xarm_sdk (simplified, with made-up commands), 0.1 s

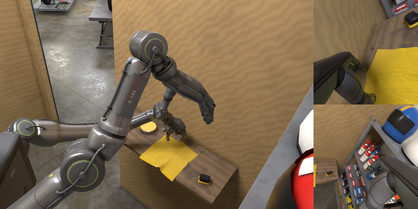R 709 13 631, 0 0 -100, 100 0 0, 114, tips 18 -13 147, 25 124 148, 5 125 149, -15 125 145, -33 123 122. L 823 496 58, -5 13 -99, -100 -2 5, 42, tips 18 -14 148, 18 -97 149, 7 -52 88, -12 -48 79, -26 -47 71. Camera 550 -547 1081, 11 80 -59, 99 -10 6
right.set_servo_cartesian([709.0, 13.2, 631.0, -179.9, 0.1, 90.0])
right.set_gripper_position(850)
right.move_thumb(17.7, -12.7, 147.0)
right.move_index(25.1, 124.1, 148.4)
right.move_middle(4.7, 124.6, 149.1)
right.move_ring(-14.9, 125.1, 144.7)
right.move_little(-33.4, 122.9, 122.4)
left.set_servo_cartesian([822.5, 495.8, 57.5, 177.2, 7.8, -89.2])
left.set_gripper_position(315)
left.move_thumb(18.2, -14.0, 148.5)
left.move_index(18.2, -96.5, 149.4)
left.move_middle(7.2, -51.7, 88.4)
left.move_ring(-11.9, -48.1, 78.7)
left.move_little(-25.7, -46.8, 71.0)

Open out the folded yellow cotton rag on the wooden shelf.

right.set_servo_cartesian([710.5, 14.5, 630.0, -179.9, 0.2, 90.0])
left.set_servo_cartesian([833.2, 497.9, 64.7, 179.1, 10.4, -99.9])
left.set_gripper_position(279)
left.move_thumb(18.2, -16.0, 148.5)
left.move_index(18.2, -92.5, 149.4)
left.move_middle(7.3, -51.7, 88.5)
left.move_ring(-11.9, -48.1, 78.8)
left.move_little(-25.3, -46.9, 70.3)
